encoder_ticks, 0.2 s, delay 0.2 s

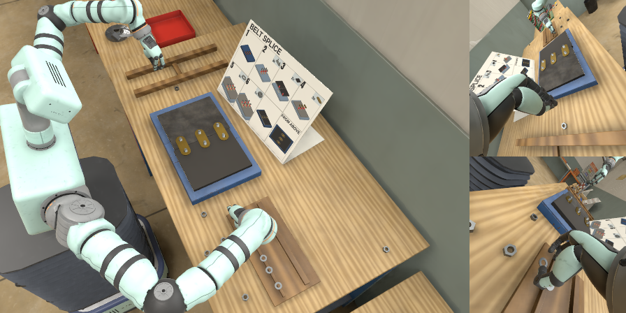R joints 76 90 -70 95 157 -79 -58, 489 -333 864, 0 0 -100, -1 100 0, 20, tips 13 17 90, 14 61 91, 6 36 62. L joints 73 96 -41 112 145 -79 -6, 470 270 1004, -1 1 -100, -42 91 1, 0, tips 11 -40 102, 18 -37 104, 3 -41 105. Torso joints 154. Base. Camera 290 -717 1887, 25 50 -83, 90 -44 0
2909,3073,1252,3126,3831,1152,1389,20,13,17,90,14,61,91,6,36,62,2880,3140,1577,3322,3696,1147,1979,0,11,-40,102,18,-37,104,3,-41,105,154,0,0,2048

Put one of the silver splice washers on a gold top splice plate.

2903,3064,1251,3109,3830,1150,1379,20,13,17,90,14,61,91,6,36,62,2880,3141,1577,3322,3697,1147,1979,0,14,-47,99,17,-33,102,4,-37,103,154,0,0,2048
